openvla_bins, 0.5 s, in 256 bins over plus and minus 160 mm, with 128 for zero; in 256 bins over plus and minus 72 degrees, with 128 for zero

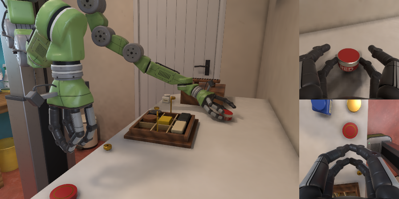R -168 99 471, 0 97 26, -89 -12 43, 0, tips 18 -4 146, 18 6 146, -18 5 145, -18 -5 146. L 339 55 930, 63 54 -56, -74 18 -65, 85, tips 18 50 147, 18 -50 147, -18 -33 150, -18 31 151. Base. Camera 333, 0 -97 -26

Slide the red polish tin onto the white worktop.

128 128 128 128 128 128 0 128 128 128 128 128 128 128 128 128 128 128 128 128 133 130 128 128 128 172 128 128 128 128 128 128 128 128 128 128 128 128 128 128 128
